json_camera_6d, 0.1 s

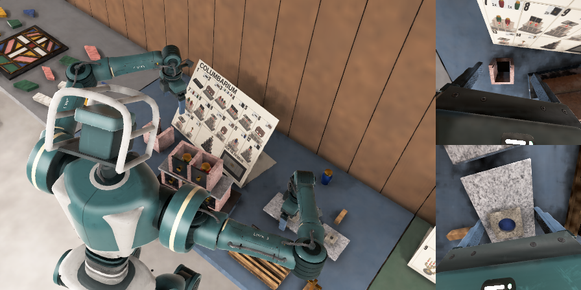R 254 246 1499, -5 65 76, -65 56 -52, 102. L -163 -160 1610, -4 65 76, 57 64 -52, 104. Base. Camera 1308, 4 -65 -75
{"right": {"position": [0.254, 0.246, 1.499], "rotation": [0.760, 0.515, -0.396, -0.648, 0.557, -0.520], "gripper": 0.102}, "left": {"position": [-0.163, -0.160, 1.610], "rotation": [0.824, -0.409, 0.392, 0.566, 0.641, -0.519], "gripper": 0.104}, "base": [0.000, 0.000, 0.000]}

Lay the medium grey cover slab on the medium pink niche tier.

{"right": {"position": [0.254, 0.246, 1.499], "rotation": [0.760, 0.516, -0.396, -0.648, 0.557, -0.519], "gripper": 0.062}, "left": {"position": [-0.163, -0.160, 1.609], "rotation": [0.824, -0.409, 0.392, 0.565, 0.641, -0.519], "gripper": 0.104}, "base": [0.000, 0.000, 0.000]}
